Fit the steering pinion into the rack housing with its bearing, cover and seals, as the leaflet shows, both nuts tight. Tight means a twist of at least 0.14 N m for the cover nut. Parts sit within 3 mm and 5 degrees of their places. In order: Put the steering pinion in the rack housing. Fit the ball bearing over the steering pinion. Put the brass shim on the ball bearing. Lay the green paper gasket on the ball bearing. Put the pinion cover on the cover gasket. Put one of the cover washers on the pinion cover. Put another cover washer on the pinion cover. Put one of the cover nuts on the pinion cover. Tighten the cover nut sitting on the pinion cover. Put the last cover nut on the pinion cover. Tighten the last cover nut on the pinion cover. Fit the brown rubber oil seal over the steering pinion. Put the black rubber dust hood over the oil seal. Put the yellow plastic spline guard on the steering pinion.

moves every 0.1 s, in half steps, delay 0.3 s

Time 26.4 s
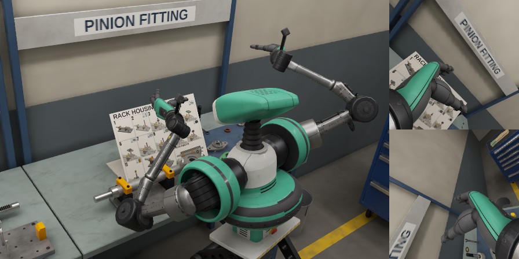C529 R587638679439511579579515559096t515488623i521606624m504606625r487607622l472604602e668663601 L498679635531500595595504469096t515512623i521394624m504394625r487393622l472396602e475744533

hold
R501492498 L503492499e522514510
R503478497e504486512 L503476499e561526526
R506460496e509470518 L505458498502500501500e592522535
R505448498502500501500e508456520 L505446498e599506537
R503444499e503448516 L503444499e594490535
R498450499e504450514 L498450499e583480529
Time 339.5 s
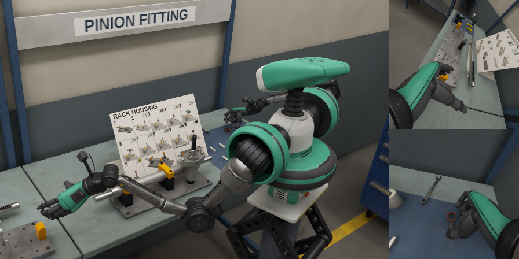C529 R571765739459587474448500585026t516518606i517575607m506543574r490540566l479539559e666684689 L409731538433548557549470582096t515512623i521394624m504394625r487393622l472396602e528743538

hold
hold
hold
hold
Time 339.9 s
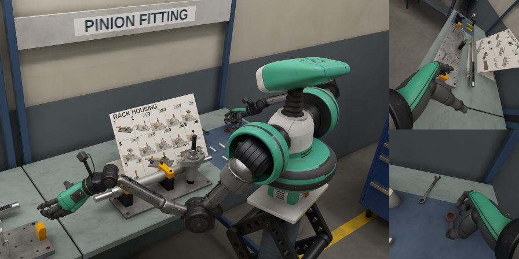C529 R571767740458587475448500586026t516518606i517575607m506543574r490540566l479539559e665685690 L409731538433548557549470582096t515512623i521394624m504394625r487393622l472396602e528743538

R492512494
R485524489
R487530490
R495524498
R498514499
R500504500
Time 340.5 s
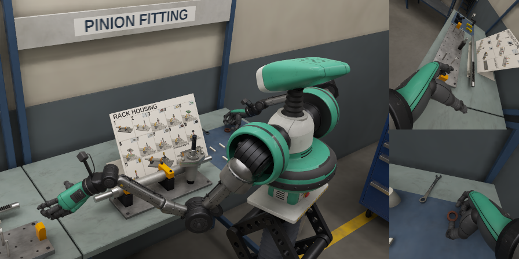C529 R569769739458587475448500585026t516518606i517575607m506543574r490540566l479539559e664685691 L409731538433548557549470582096t515512623i521394624m504394625r487393622l472396602e528743538

hold
hold
hold
Rt500504500i500495500
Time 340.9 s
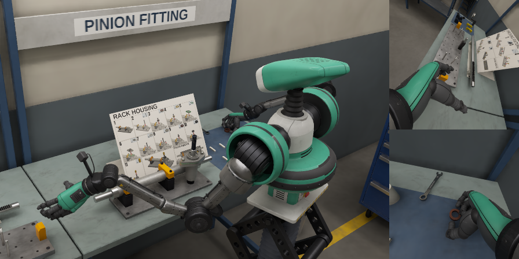C529 R569773738458587475448500586026t516518606i517575607m506543574r490540566l479539559e662686691 L409732538433548557549470582096t515512623i521394624m504394625r487393622l472396602e528743538

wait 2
Rt501502500i501496500
Ri501496500
R500500500t501501500i501496500
Rt500503500i500496500
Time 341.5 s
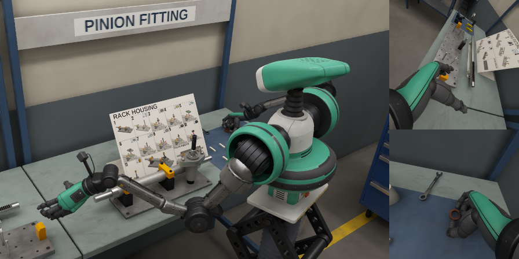C529 R569772738458587475448500586020t516522606i517571607m506543574r490540566l479539559e662686691 L409731538433548557549470582096t515512623i521394624m504394625r487393622l472396602e528743538

Rt500504500i500496500
Rt499500500i499500500
Rt500502499i500498499m500500499r500500499l500500499
Rt500503499i500497499m500500497r500500497l500500497
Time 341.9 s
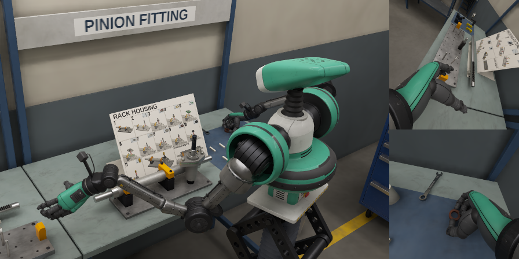C529 R569772738458587475448500586015t517524607i517566608m506543574r490540566l479539559e662686691 L409731538433548557549470582096t515512623i521394624m504394625r487393622l472396602e528743538

Rt501504499i501496499
Rm500500497r500500497
Rt500503499m500500497r500500497l501501498
Rt499501499i500497499m501500497l501501498
Rm500500497r500501498l500501498
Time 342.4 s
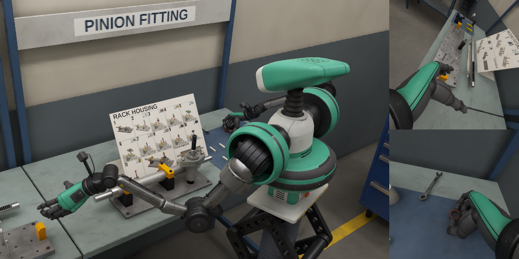C529 R569772738458587475448500586014t517525606i517566608m506543572r490540563l478539557e662686691 L409731538433548557549470582096t515512623i521394624m504394625r487393622l472396602e528743538

Rm500501498
R500498500
R500494500
R500486500
R500478500
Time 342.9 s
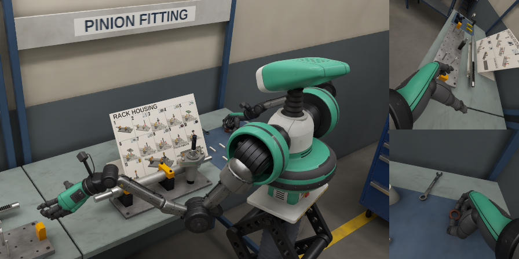C529 R569772738458587475448500586014t517525606i517566608m506543568r490541560l479541554e662686691 L409732538433548557549470582096t515512623i521394624m504394625r487393622l472396602e528743538

R501472498
R501454492
R506434483500498500500
R513420457500492500500
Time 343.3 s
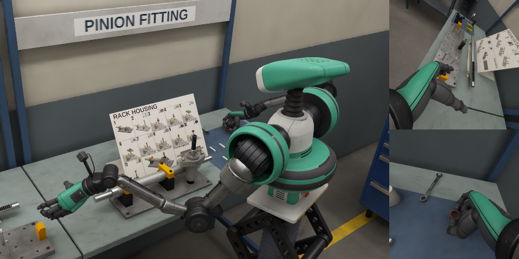C529 R569771738458587475448500586014t517526606i517566608m506544567r490541560l478541554e663685691 L409732538433548557549470582096t515512623i521394624m504394625r487393622l472396602e528743538

R520418432500486500500
R523418416500482500500
R523420411500482500500t500502500
R510426406498484499500t500503499i501496498r499501499e549502459
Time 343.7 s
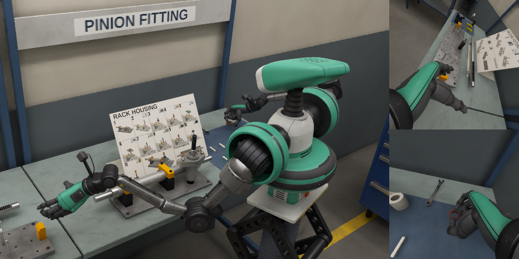C529 R570759735459587474447500585014t517526606i517566608m506544567r490541560l478541554e670683688 L409732538433548557549470582096t515512623i521394624m504394625r487393622l472396602e528743538

R496432402498484499500i501495498m500500499l500500499e536506468
R481438397498484499500t500503498m500500498r500501498e519506482
R470442396498482499500
R459448396498480499500t500503499l501501499
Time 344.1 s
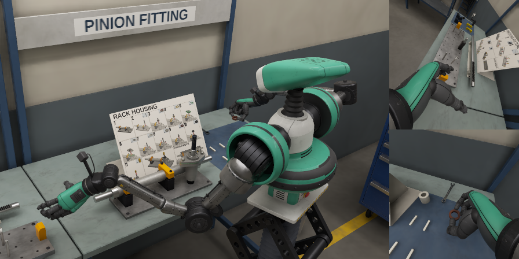C529 R574743717462588471438499578014t517526607i517566608m506544567r490541560l478541554e683682679 L409731538433548557549470582096t515512623i521394624m504394625r487393622l472396602e528743538

R451450399498478499500m500500499
R447454399500478500500
R444458400500478500500
R442460401498480499500
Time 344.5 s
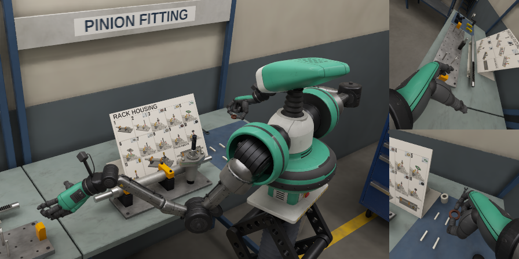C529 R569732699465588467431500572013t517527606i518566608m506544565r490542558l478541553e685683677 L409731538433548557549470582096t515512623i521394624m504394625r487393622l472396602e528743538

R439462402498480499500
R436462403499482502500e418478546
R436464403499482502500e409472542
R436464403500482500500e399466538
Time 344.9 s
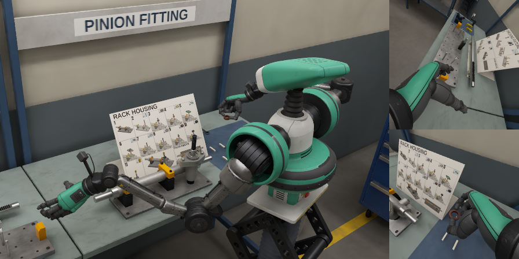C529 R557722676471588462420500560013t517527607i518565607m506544565r490542558l479542553e676680684 L409731538433548557549470582096t515512623i521394624m504394625r487393622l472396602e528743538

R438466404500482500500e393466528
R436462405500484500500e392462521
R438464404499484502500
R440474405500484500500
